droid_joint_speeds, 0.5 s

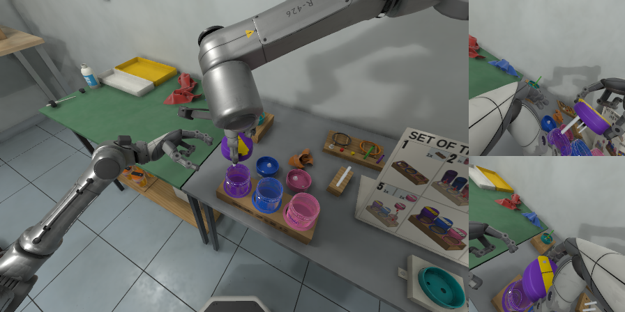R joints 114 38 -95 117 -105 82 -61, 498 -9 237, 0 0 -100, 97 -26 0, 77, tips 11 4 134, 26 97 136, 7 97 135, -11 46 60. L joints 14 42 -18 127 82 -45 51, 526 94 177, -25 -92 -29, -97 26 0, 85, tips 10 0 133, 25 -102 136, 7 -101 136, -11 -44 71. Torso joints 731. Base. Camera 134 1 607, 66 0 -75, 0 -100 0

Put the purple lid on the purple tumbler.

[-0.07, -0.06, -0.04, 0.01, -0.10, -0.01, 0.08, 0.40, 0.000, 0.002, -0.002, 0.000, 0.000, 0.000, 0.000, 0.000, 0.000, 0.000, 0.000, 0.000, -0.05, -0.07, -0.09, -0.05, -0.06, 0.05, -0.09, 0.17, 0.000, 0.000, 0.000, 0.000, 0.000, 0.000, 0.000, 0.000, 0.000, 0.000, 0.000, 0.000, 0.000, 0.000, 0.000, 0.000]
